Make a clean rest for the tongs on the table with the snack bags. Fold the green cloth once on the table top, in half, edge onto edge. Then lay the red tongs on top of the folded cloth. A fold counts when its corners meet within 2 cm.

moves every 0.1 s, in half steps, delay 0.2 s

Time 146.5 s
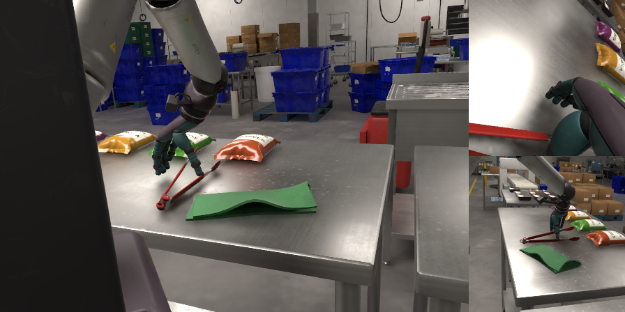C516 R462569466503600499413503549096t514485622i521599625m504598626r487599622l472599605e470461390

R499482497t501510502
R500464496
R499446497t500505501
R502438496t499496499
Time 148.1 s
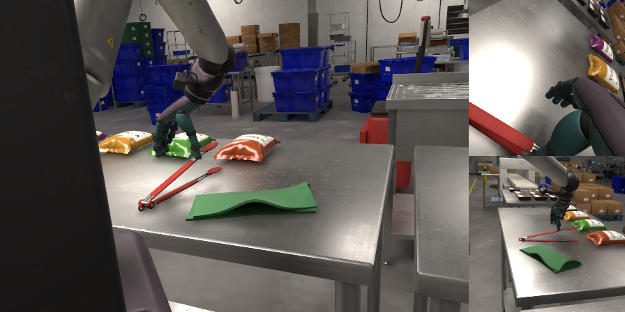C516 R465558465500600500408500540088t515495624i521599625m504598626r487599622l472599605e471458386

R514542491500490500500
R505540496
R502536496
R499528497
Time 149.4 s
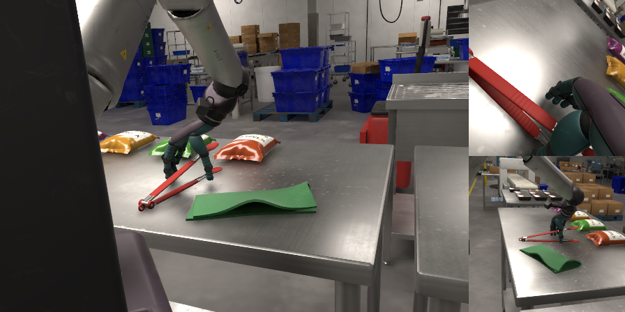C516 R469569463500600500405500531077t515501625i521592625m504593626r487594622l472595607e476464391

Rt500511500i500488500m500488500r500489500l500489501
Rt500511500i500488500m500488500r500488500l500489500
Rt500510500i500488500m500488500r500488500l500489500
Rt500509500i500495500m500494500r500495500l500495500
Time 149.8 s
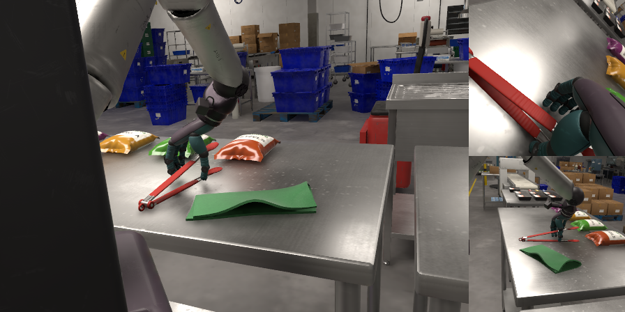C516 R469569463500600500405500531048t515514625i521577625m504578626r487579622l472580609e476464391

Rt500499500r500494500l500495500
Rt501507498i500494499m500496499
Rt500503500i500498500m500498500
Rt501512498i500494499m500497499
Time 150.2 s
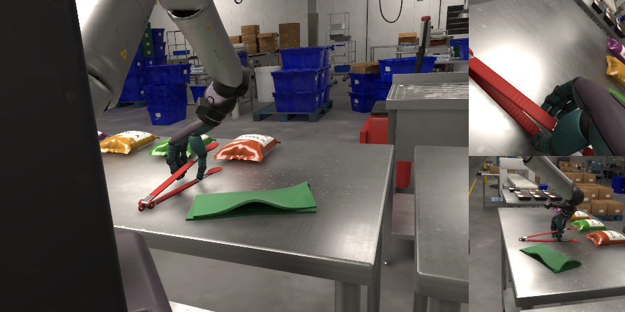C516 R469569463500600500405500531035t515520624i521571625m504571626r488571622l472573610e476464391

Rt499501500i500501500m500501500
Rt499499500m500501500
Rt499496501m500501500
hold
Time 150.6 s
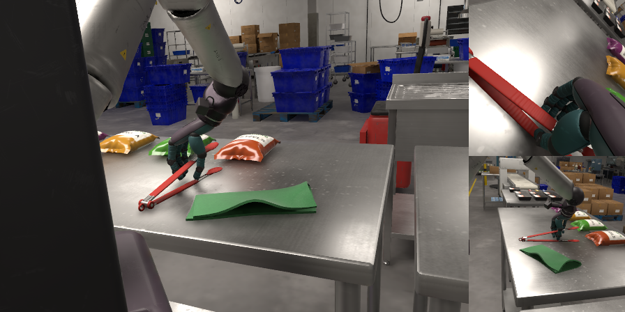C516 R469569463500600500405500531027t515526624i521568625m504569625r488570622l472572610e476464391

hold
Rt500487500i500513500m500512500r500511500l500512500
Rt500476500i500525500m500518501r500518501l499522498
Rt500473500i500527500m500525501r500525500l499524496
Rm500519500r500520499l501515496
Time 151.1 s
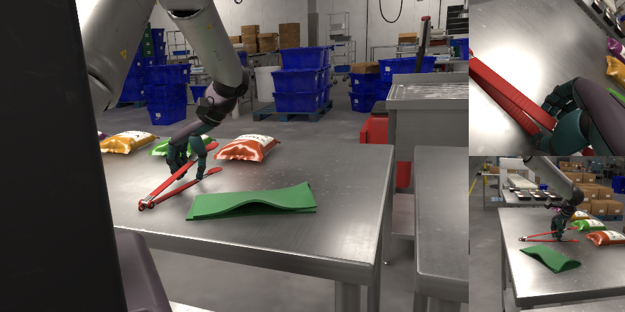C516 R468569463500600500405500531051t515514625i521580625m504580625r487579622l472584610e476464391

Rl501506497
hold
R499488497
R499470497l500499500
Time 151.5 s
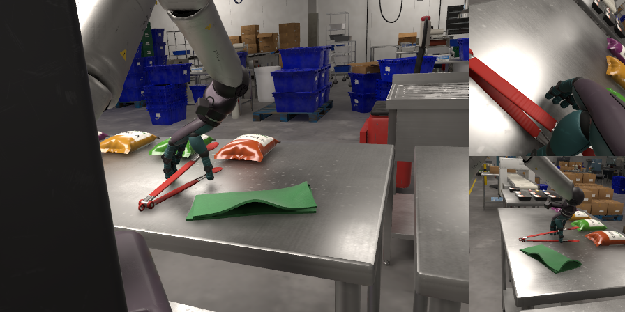C516 R468569463500600500405500531088t515495624i521598625m504598625r487599622l472599605e476464391

R499450497l500499501
R501434498
R500432500
R498438499l500501500
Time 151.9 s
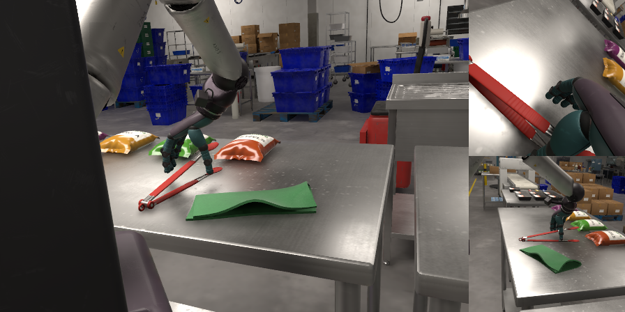C516 R468563463500600500405500531088t515495624i521598625m504598625r487599621l472598606e474462389

R499454497
hold
hold
hold
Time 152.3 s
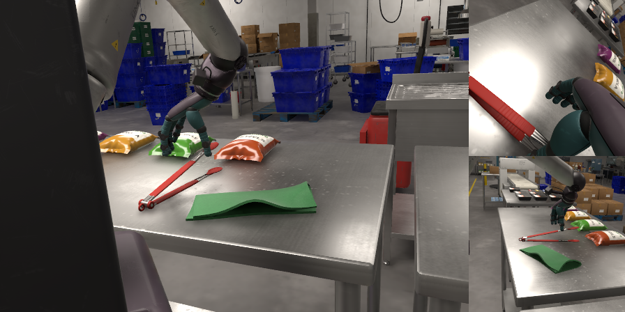C516 R468555463500600500405500531088t515495624i521598625m504598625r487599621l472597606e473459386

hold
R506516510502502501500
R515534519
R515552522500504500500
R512558516501502498500
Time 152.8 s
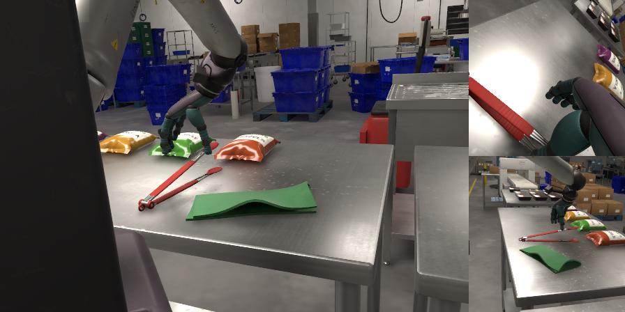C516 R469556464500600500405500532088t515495624i521598625m504598625r487599621l472597606e474460387

R506554506
R502544501
R501534498
R499524497
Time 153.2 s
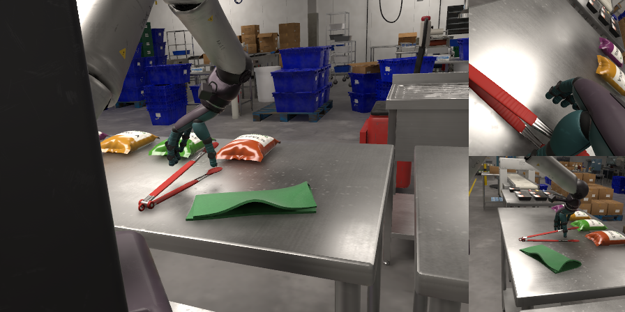C516 R471565467500600500406500533088t515495624i521598625m504598625r487599621l472597606e476465392

R499514497
R499506497
hold
hold
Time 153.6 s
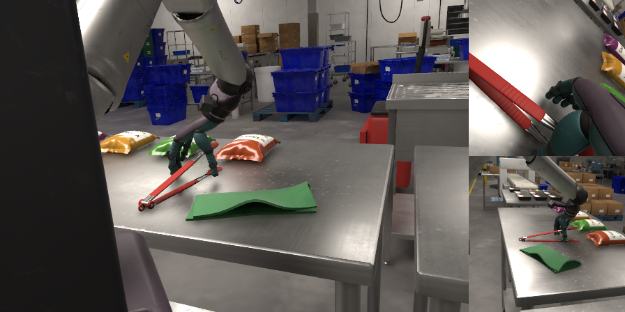C516 R471569467500600500406500533088t515495624i521598625m504598625r487599621l472597606e477466393

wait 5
Rt500512500i500487500m500488500r500488500l500489503
Rl500489503
Rt500511500i500488500m500488500r500488500l500488502
Rt500510500i500488500m500488500r500488500l500492499
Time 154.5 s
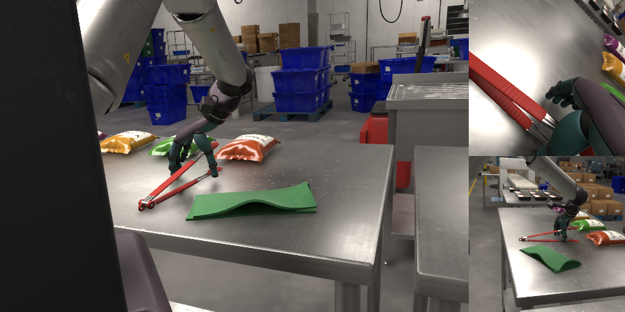C516 R471569467500600500406500533075t515501625i521591625m504592626r487593622l473591609e477466393

Rt500511500i500488500m500488500r500488500
Rt500510500i500488500m500488500r500488500l500492499
Rt500510500i500495500m500494500r500495500l500495500
Rt500509500i500495500m500494500r500495500l500494500
